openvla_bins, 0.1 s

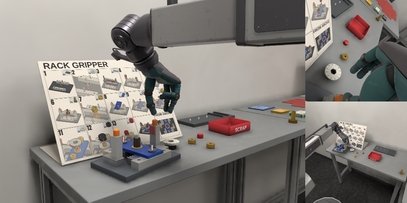R 24 20 785, 0 99 17, 78 -11 61, 36, tips 15 22 122, 24 73 123, 6 73 123, -8 31 78, -18 32 70. Camera 280, -1 -99 -16

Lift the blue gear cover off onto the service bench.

116 132 117 128 133 128 98 128 128 128 128 128 128 128 128 128 128 128 128 128 128 128
